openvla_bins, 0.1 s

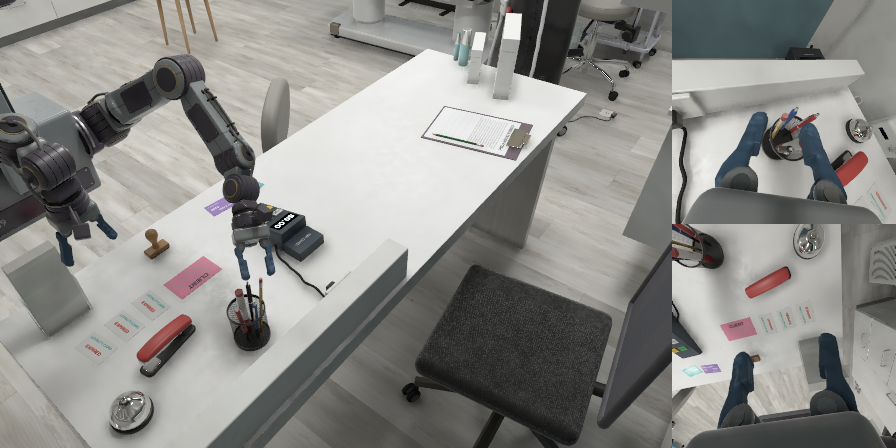R -449 39 950, 4 74 67, -64 53 -55, 72. L -161 97 1075, 23 95 -19, -93 16 -32, 36. Base. Camera 962, -4 -74 -67

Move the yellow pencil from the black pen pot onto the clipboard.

128 128 128 128 128 128 255 129 132 127 126 129 128 127 128 128 128
